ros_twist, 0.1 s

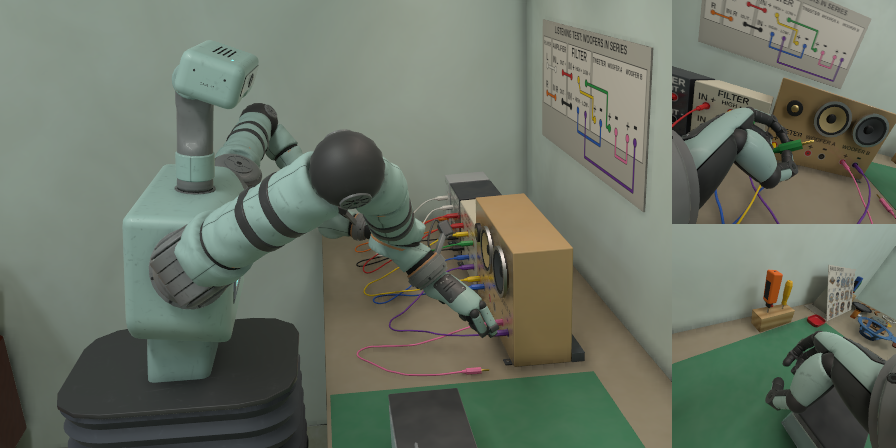R 493 -178 995, 38 25 -89, 45 -89 -6, 12, tips 14 23 90, 14 56 92, 5 37 62. L 431 337 946, 43 -82 -38, -90 -39 -17, 2, tips 13 -29 90, 19 -47 92, 6 -38 53. Base. Camera 288 -1239 1562, -1 94 -33, 100 -2 -9

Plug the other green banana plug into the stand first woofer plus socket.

right_twist: {linear: {x: 0.000, y: 0.000, z: 0.000}, angular: {x: 0.00, y: 0.00, z: 0.00}}
right_gripper: {position: 0.012}
right_thumb: {thumb_x: 0.000, thumb_y: 0.000, thumb_z: 0.000}
right_index: {index_x: 0.000, index_y: 0.000, index_z: 0.000}
right_middle: {middle_x: 0.000, middle_y: 0.000, middle_z: 0.000}
left_twist: {linear: {x: 0.052, y: -0.062, z: -0.008}, angular: {x: 0.03, y: 0.06, z: 0.70}}
left_gripper: {position: 0.000}
left_thumb: {thumb_x: 0.010, thumb_y: 0.010, thumb_z: 0.002}
left_index: {index_x: 0.004, index_y: -0.019, index_z: 0.003}
left_middle: {middle_x: 0.000, middle_y: 0.000, middle_z: 0.000}
cmd_vel: {linear: {x: 0.000, y: 0.000}, angular: {z: 0.00}}
